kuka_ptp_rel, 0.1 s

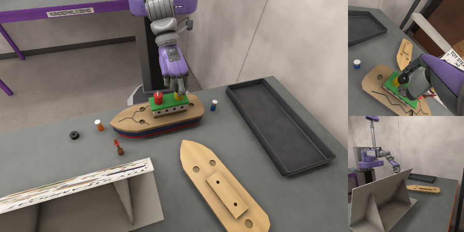R joints 3 88 37 11 -53 -18, 669 14 167, -2 1 -100, 98 20 -1, 37, tips 15 22 122, 23 73 123, 7 74 123, -9 31 78, -18 32 70. Torso joints 709. Base. Camera 1102 -80 574, -61 11 -79, 17 99 1

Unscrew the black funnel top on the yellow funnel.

PTP_REL {A1 -2.62, A2 -0.03, A3 2.5, A4 -10.39, A5 -2.53, A6 17.94}
GRIP(37.1)
